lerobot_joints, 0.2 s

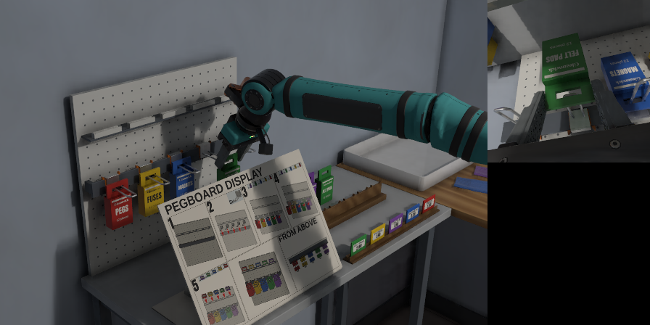R joints -21 4 88 -7 58 14, 777 246 1061, 51 8 -86, -16 99 0, 54. Camera -416 1041 1672, 75 -53 -40, -57 -82 0
{"j1.pos": -20.8, "j2.pos": 4.4, "j3.pos": 87.5, "j4.pos": -7.3, "j5.pos": 57.5, "j6.pos": 14.0, "grip.pos": 49}

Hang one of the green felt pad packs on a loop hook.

{"j1.pos": -20.3, "j2.pos": 7.2, "j3.pos": 84.3, "j4.pos": -7.1, "j5.pos": 57.8, "j6.pos": 13.5, "grip.pos": 42}
